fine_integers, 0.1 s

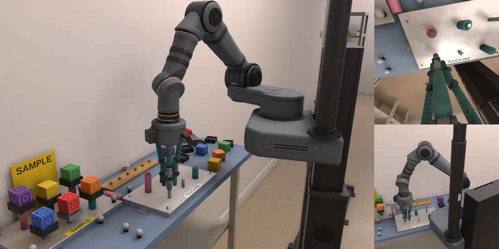R 368 233 66, 0 0 -100, 34 -94 0, 19. Base. Camera 46 1133 543, 27 -92 -29, -96 -28 0
36773,23277,6583,-30920,-5455,8,1944,0,0,0

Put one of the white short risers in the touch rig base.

36789,23296,5810,-30902,-5464,-23,0,4,8,0
